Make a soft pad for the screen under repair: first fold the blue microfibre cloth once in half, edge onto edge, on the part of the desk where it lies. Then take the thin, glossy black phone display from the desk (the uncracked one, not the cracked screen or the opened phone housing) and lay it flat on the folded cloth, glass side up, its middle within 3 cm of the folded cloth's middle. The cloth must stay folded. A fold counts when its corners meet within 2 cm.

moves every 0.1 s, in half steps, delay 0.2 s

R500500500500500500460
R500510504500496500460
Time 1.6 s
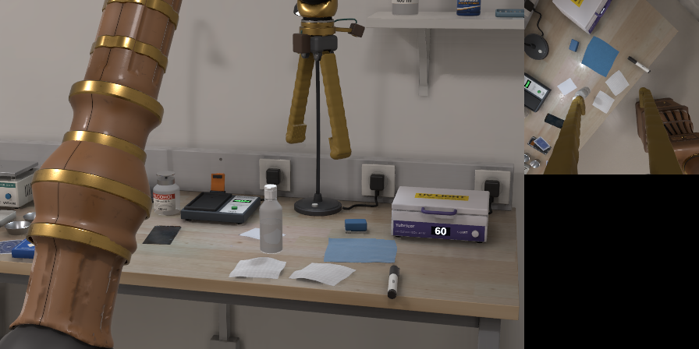C515 R527608672500600500550500414140

R504522512500488500460
R508542523500478500500
R512558530500470500500
R514568536500466500460
R515570538502464501460
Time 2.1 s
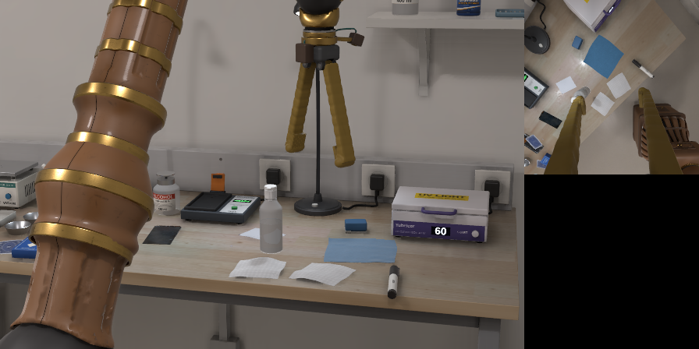C515 R529616677500600500563500422130

R515572538503462499460
R513572537501462498460
R513574537501464498460
R515572538502464501460
R516572541502462501460
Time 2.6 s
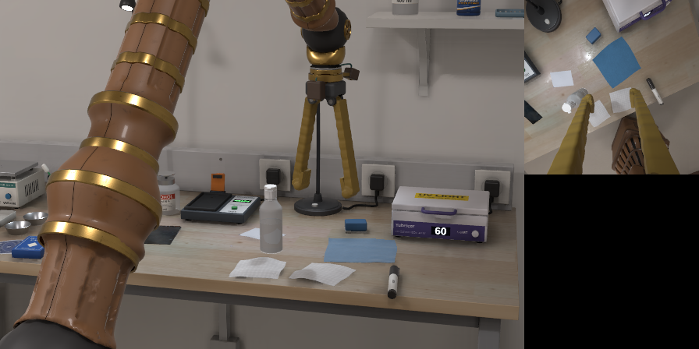C515 R533636687500600499586500448085

R516572541503462499460
R515566543503464499460
R517558543503466499465
R514550536503474499500
R507542520503486499500
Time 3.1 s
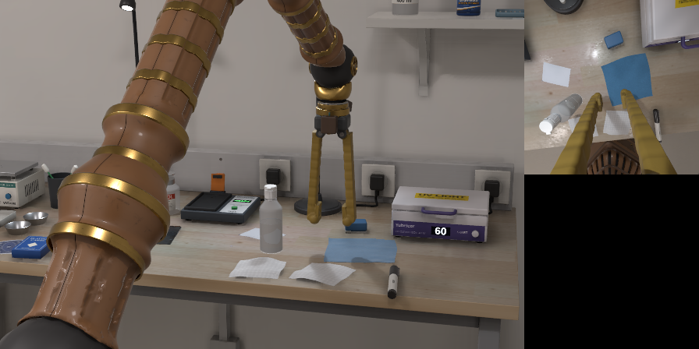C515 R538655698500600499598500481040

R503528508
hold
R500500500500500500500
hold
hold
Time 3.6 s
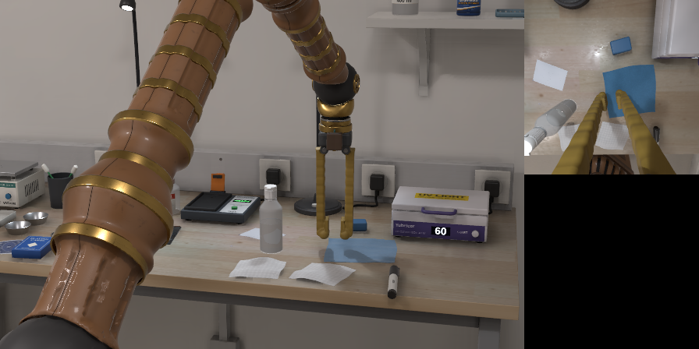C515 R539661701500600500599500487023

R500506500
R501520498
R501528498
R503524499500502500500
R501520498
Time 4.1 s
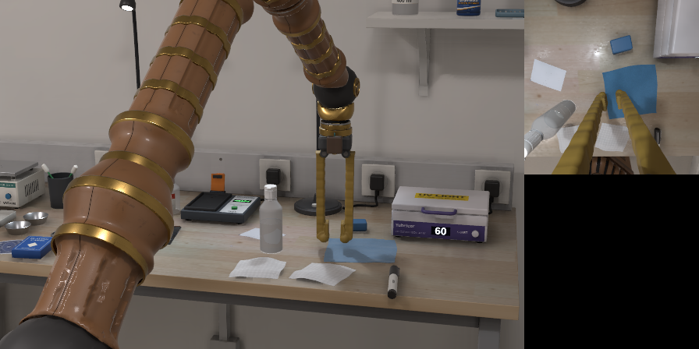C515 R539665701500600500599500487023

R501516498
R500512500
hold
hold
R500504500500500500490
R500504500500500500490
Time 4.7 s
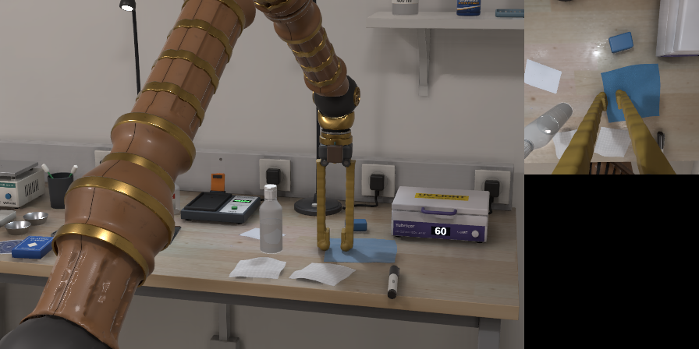C515 R539668701500600500599500486023

R500504500500500500490
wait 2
R498504499500500500491
R498504499500500500493
R500504500502498501493
R501504498502498501493
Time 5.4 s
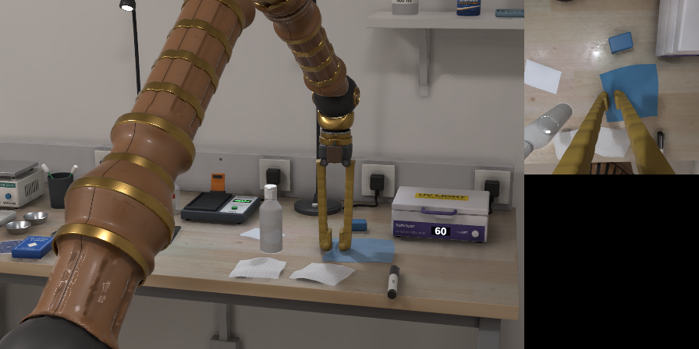C515 R539668701500600500599500486013

R499504497500500500500
R498504499500500500495
hold
hold
hold
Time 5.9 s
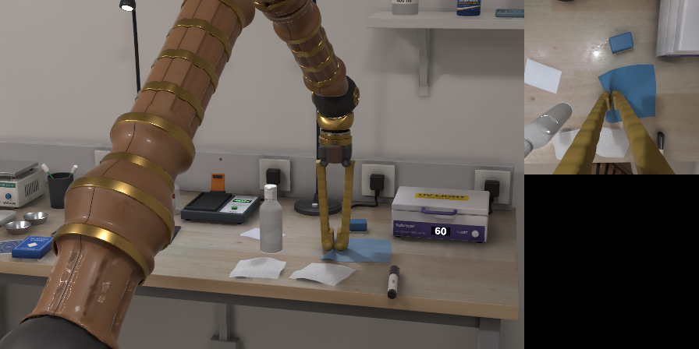C515 R539668701500600501599500487002

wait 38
R503490497499502513500
R508474497501502524500
R516466498505500532500
R519464497505500536500
R521470495506500539500
R522476498506500539500
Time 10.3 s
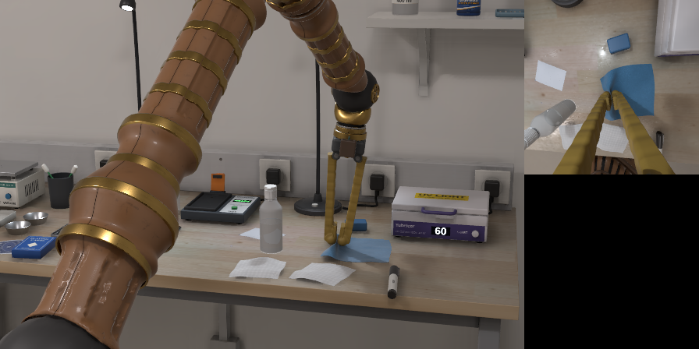C515 R541663700483599502598517486002

R525480497506500539500
R526480495506500539500
R527484496506500539500
R529492497506500539500
R535500494505500541500
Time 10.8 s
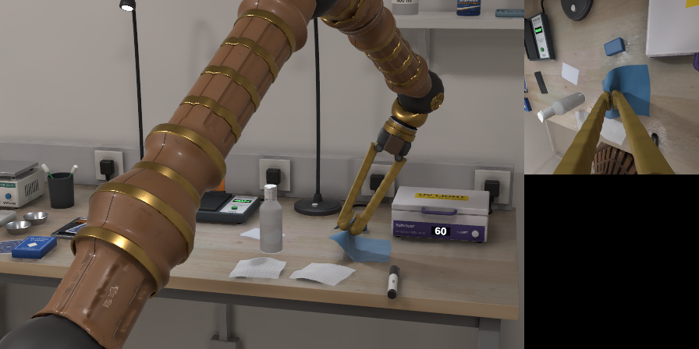C515 R547656699451587507586549488002

R537506493503500540500
R539514494504500538500
R539520494507500537500
R535524492506500533500
R527526496503500525500
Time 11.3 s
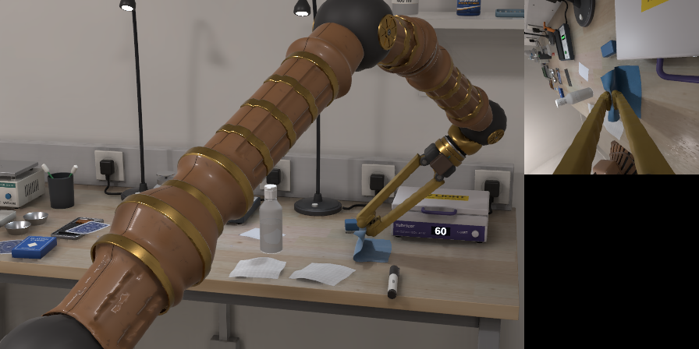C515 R557657698425565510565576491002

R516518498500502515500
hold
R500500500501500503500
hold
hold
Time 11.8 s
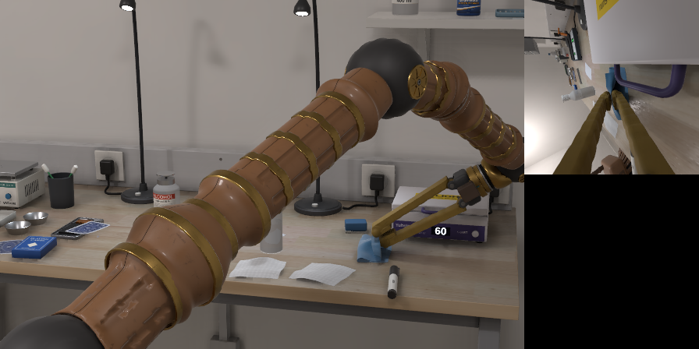C515 R562661697416553512553585492002

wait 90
R500498500500500500518
hold
hold
hold
hold
hold
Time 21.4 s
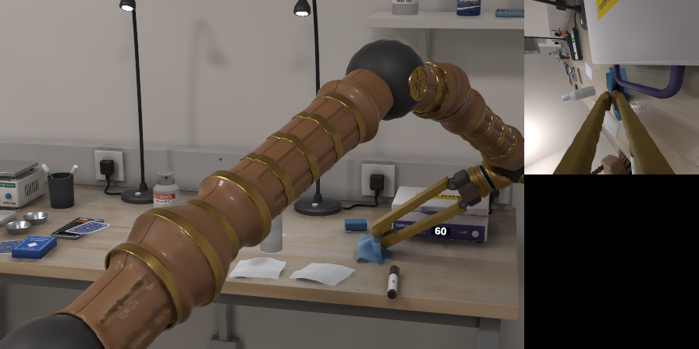C515 R562662697416553512552585493009

hold
hold
hold
hold
R519496497
R536492495
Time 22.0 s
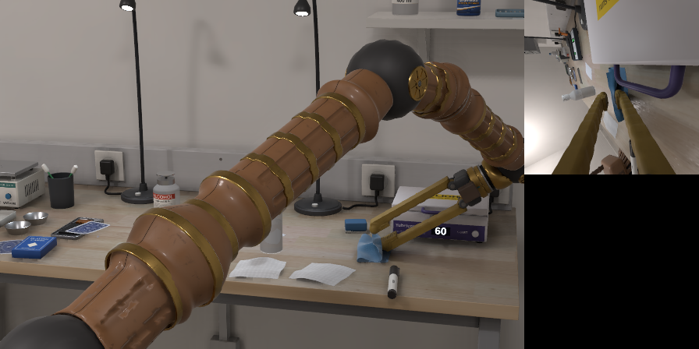C515 R562662697416553512552585493020

R542486493499500497500
R537480493498500493500
R525476497498500484500
R512476498496500473500
R502470501496500466500
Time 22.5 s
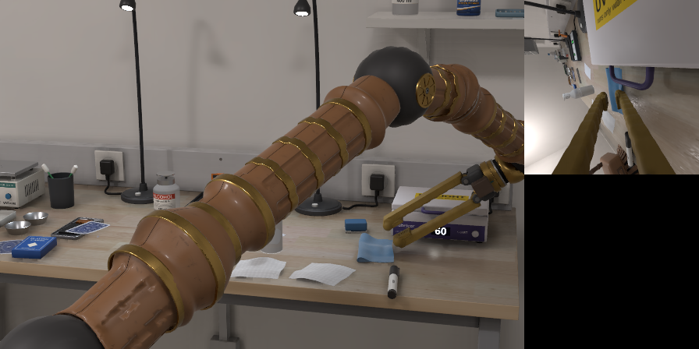C515 R571658696418556512556583492020

R500466500496500462500
R496466500494500461500
R488466502494500461500
R484470502494500461500
R480470503494500461500
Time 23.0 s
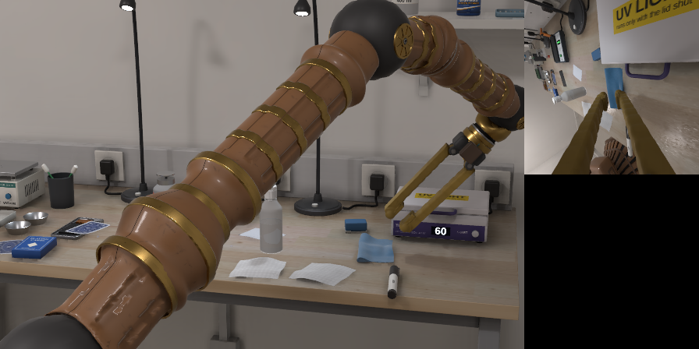C515 R571650696439579509578562489020

R473472502494500461500
R471474503494500461500
R473476504494498461500
R473478504494498465500
R478482502498500473500
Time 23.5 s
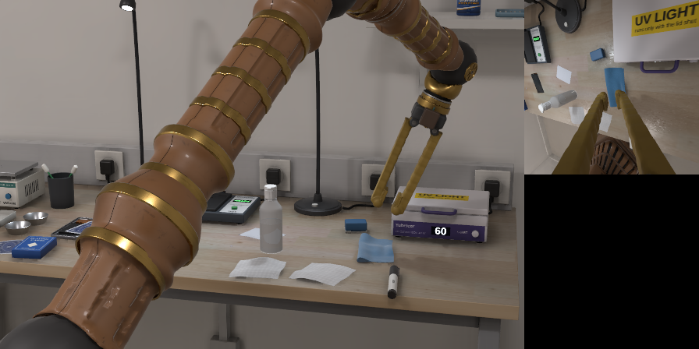C515 R564643697469595505594531486020

R487488501498500482500
R493492502497500490500
hold
hold
hold
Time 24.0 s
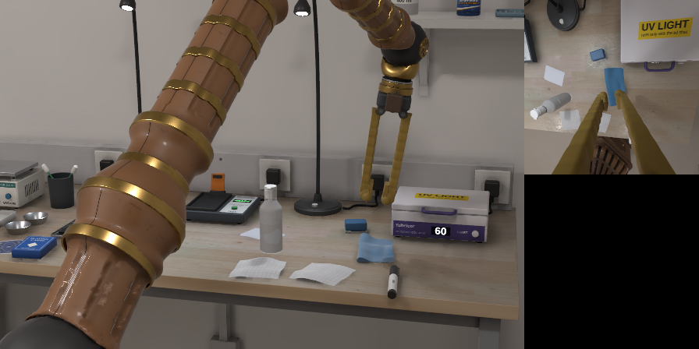C515 R560640698486599502598514486020

R500500500
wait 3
R483502510500500500535
R463504524501500498500
R440506537
R428506547499500497500
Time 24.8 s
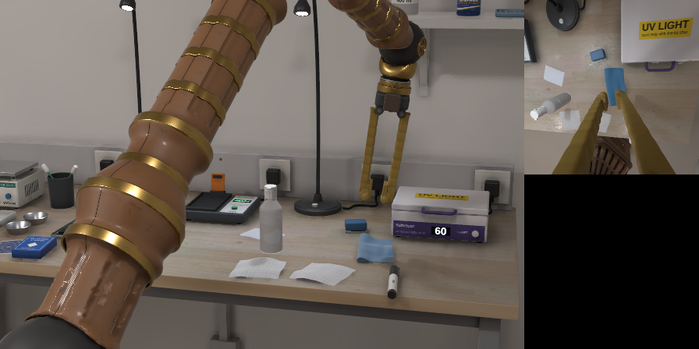C515 R558640699486599502598514486020

R415508552499500497500
R410510553501500496500
R407508549501500496500
R405508544
R404508537501498498500
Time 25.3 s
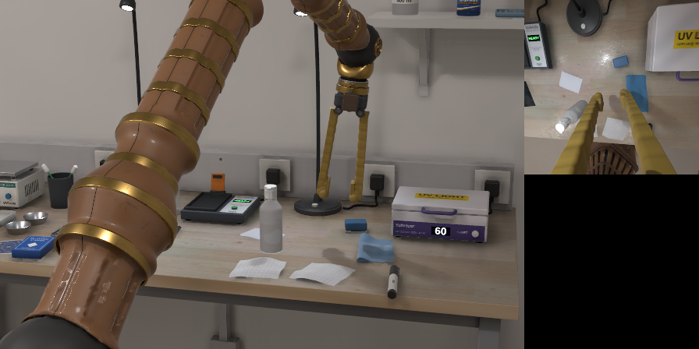C515 R536643712490599501598510486054

R402510530501498498500
R397508526501500498500
R397508521501500498500
R398508518501500498500
R398508518501500498500
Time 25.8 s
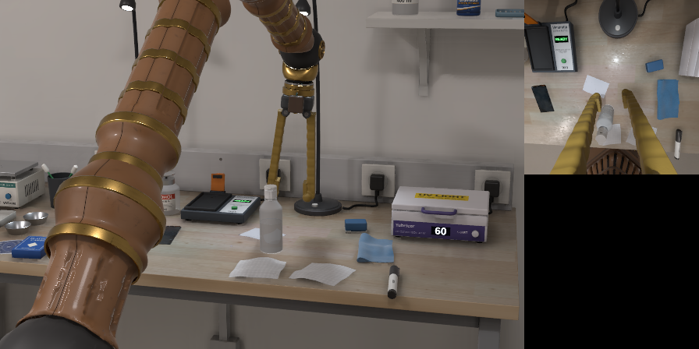C515 R509645721493600501599507487055

R396508517
R396510517499500497500
R398510518
R398508520501498498500
R398508520501498498500
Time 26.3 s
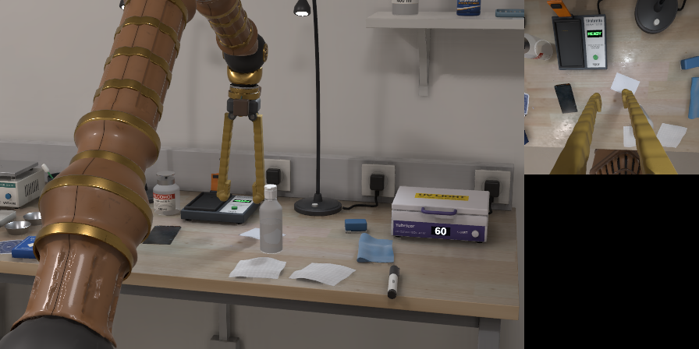C515 R481648726496600500599504487055

R396510519
R398512518500500500500
R403516517501500498500
R418536517501500498500
R438556516501500498500
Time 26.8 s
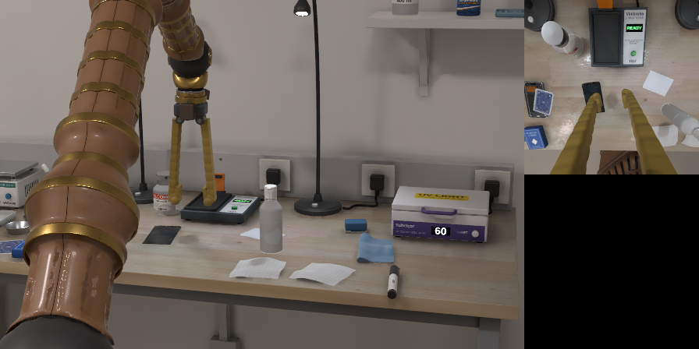C515 R454651731499600500599501488055

R464558509
R483542504
R497522501
hold
hold
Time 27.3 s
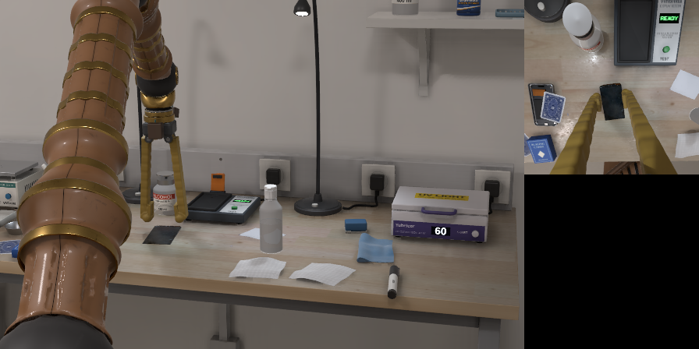C515 R442663734500600500599500488055

hold
hold
hold
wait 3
R503512499
R503524499
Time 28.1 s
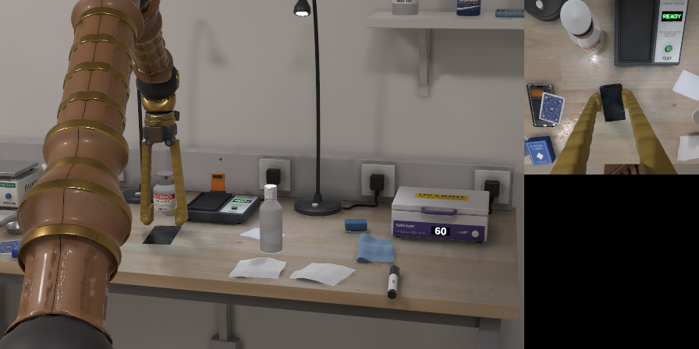C515 R442663734500600500599500488055

R503526499
R502518501
R500510500
hold
hold
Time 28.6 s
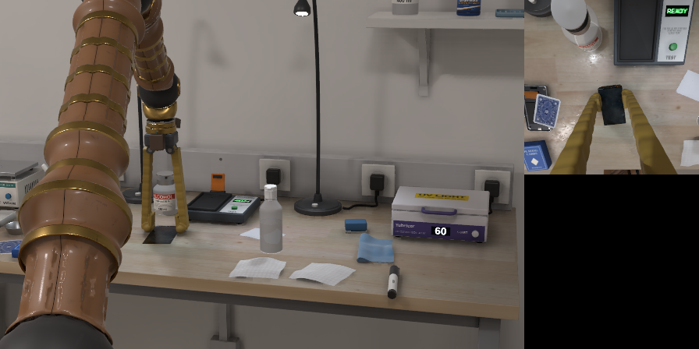C515 R443668734500600501599500488055

R496506483498502499500
R492506467498504499500
R487508452498506499500
R485508445498506499500
R485508440498504499500
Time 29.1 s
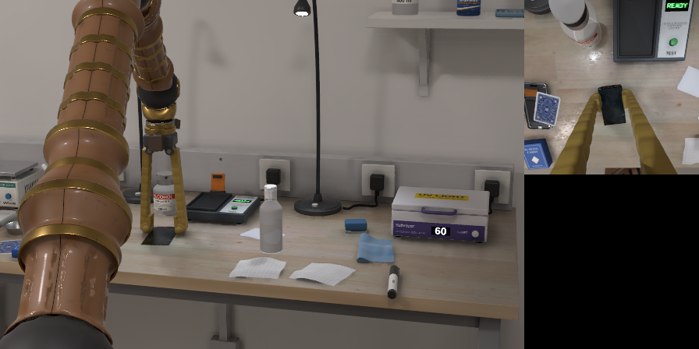C515 R441668730499600501599501486055

R485508440498504499500
R484508438496506499500
R484508438496506499500
R483508440498504499500
R483508440498504499500
